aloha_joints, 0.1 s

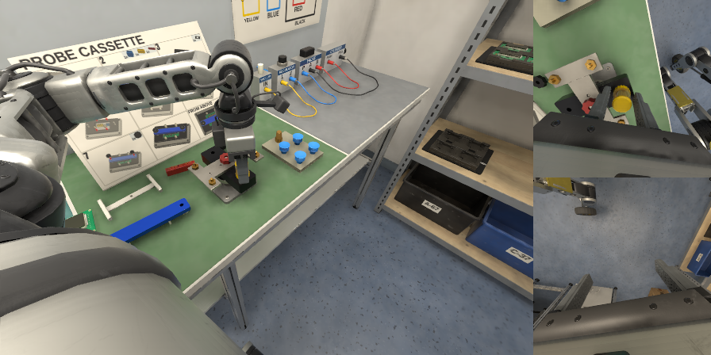R joints -5 122 7 114 -59 78 -79, 350 -370 206, 0 0 -100, 97 24 0, 110. L joints 59 71 -57 122 -96 98 5, 359 300 84, 0 0 -100, -68 -73 0, 40. Torso joints 401. Base. Head 36 46. Camera 105 48 425, 56 41 -72, 59 -80 0
[1.030, 1.236, -0.997, 2.126, -1.681, 1.709, 0.082, 0.36, -0.091, 2.137, 0.124, 1.989, -1.038, 1.362, -1.385, 1.00, 0.401, 0.000, 0.000, 0.000, 0.635, 0.800]

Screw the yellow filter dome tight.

[1.013, 1.235, -0.977, 2.128, -1.685, 1.713, 0.570, 0.36, -0.090, 2.137, 0.124, 1.989, -1.038, 1.363, -1.385, 1.00, 0.401, 0.000, 0.000, 0.000, 0.633, 0.800]
